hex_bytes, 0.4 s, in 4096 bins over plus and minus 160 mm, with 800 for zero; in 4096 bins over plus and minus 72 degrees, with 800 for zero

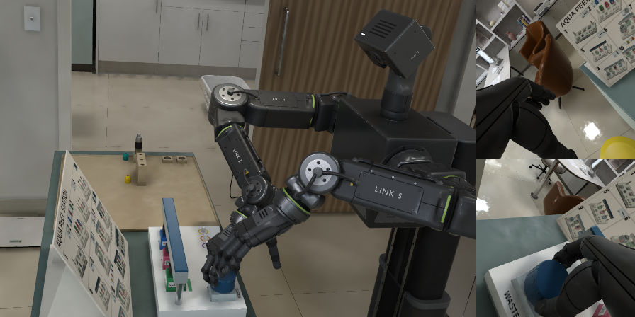R 49 751 1091, 1 100 0, -77 1 -63, 45, tips 13 11 104, 20 68 105, 5 68 105, -8 35 48, -18 35 43. L 78 546 835, 0 100 0, 98 0 22, 81, tips 13 10 103, 18 -89 104, 3 -90 105, -11 -90 102, -24 -88 86. Base. Camera 836, 4 39 92, 99 -11 0

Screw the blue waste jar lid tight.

8018087FA7FF7F6A6E6F07E772E8148088688037F98808148008008008008008007F6801803800800800000800800800800800800800800800800800800800800800800800800
